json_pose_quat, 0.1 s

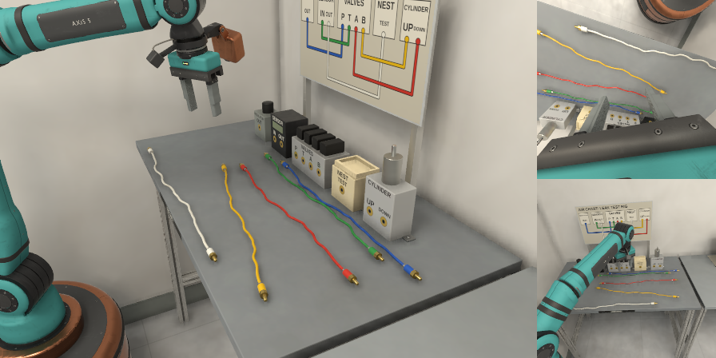R 567 -268 274, 11 6 -99, -47 89 0, 63. Camera 309 -1165 558, 37 81 -45, 90 -43 -4
{"arm": {"position": [0.567, -0.268, 0.274], "rotation": [0.062, -0.239, 0.969, 0.014], "gripper": 0.063}}

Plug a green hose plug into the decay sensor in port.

{"arm": {"position": [0.612, -0.224, 0.237], "rotation": [0.089, -0.330, 0.939, 0.032]}}
